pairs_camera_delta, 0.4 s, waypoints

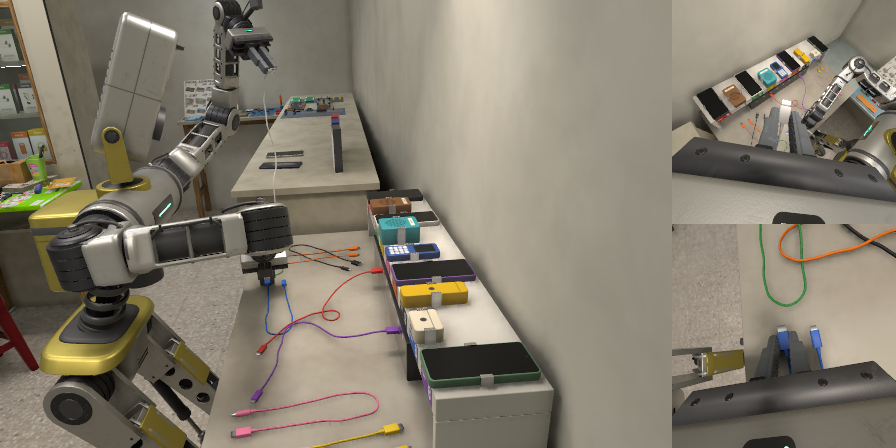R -179 144 1269, -3 63 78, 98 -12 14, 15. L -170 -393 1222, 56 78 -29, -73 30 -61, 15. Base. Camera 610, -6 -93 -37

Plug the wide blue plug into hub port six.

R: position x=+2 y=-52 z=+28 rotation rx=+0.7 ry=-0.6 rz=+0.0 grip=-15 | L: position x=+0 y=+0 z=+0 grip=-15 | base forward=+0 left=+0 turn_left=+0.0
